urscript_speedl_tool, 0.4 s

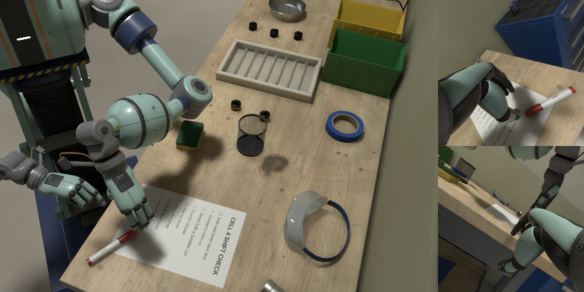R -314 936 574, 52 84 -16, 80 -54 -26, 42, tips 15 8 125, 15 86 126, 6 43 74, -10 40 66. L -187 834 475, 0 100 0, -65 0 76, 38, tips 15 -21 124, 21 -73 125, 4 -74 125, -12 -74 122. Camera 1830, 2 77 64, 100 -2 0

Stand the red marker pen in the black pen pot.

speedl(in_tool([0.000, 0.000, 0.000, 0.00, 0.00, 0.00]), a=5) # right
rq_move(145) # right
set_thumb([0.000, 0.000, 0.000]) # right
set_index([0.000, 0.000, 0.000]) # right
set_middle([0.000, 0.000, 0.000]) # right
set_ring([0.000, 0.000, 0.000]) # right
speedl(in_tool([0.012, 0.001, 0.018, 0.00, 0.00, 0.00]), a=5) # left
rq_move(167) # left
set_thumb([-0.001, 0.005, 0.004]) # left
set_index([0.000, -0.002, 0.002]) # left
set_middle([0.000, 0.008, 0.000]) # left
set_ring([0.000, 0.000, 0.000]) # left
